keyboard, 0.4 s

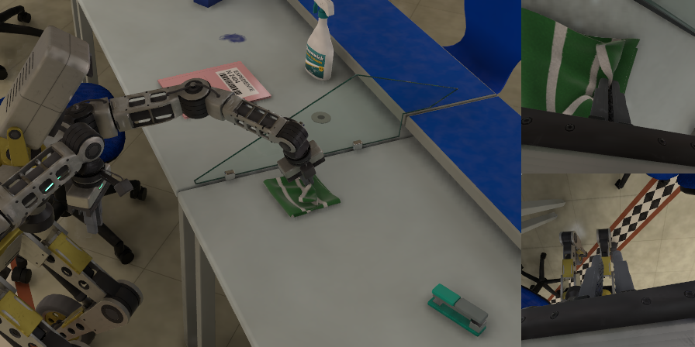R -300 1095 1162, 0 100 1, -23 1 -97, 15. L 172 1315 1582, 26 91 30, 84 -38 40, 3. Camera 1346, 2 63 77, 100 -4 0

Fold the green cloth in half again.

L> z21
